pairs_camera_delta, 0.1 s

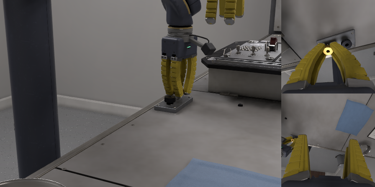R 152 -130 726, 0 96 27, -33 25 -91, 110. L 101 0 1089, 0 96 29, -64 22 -73, 11. Camera 1103, 0 -96 -27

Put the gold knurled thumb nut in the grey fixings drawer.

R: position x=+0 y=+0 z=+0 | L: position x=+0 y=+0 z=+0 rotation rx=+0.0 ry=-24.8 rz=-7.6 grip=-9
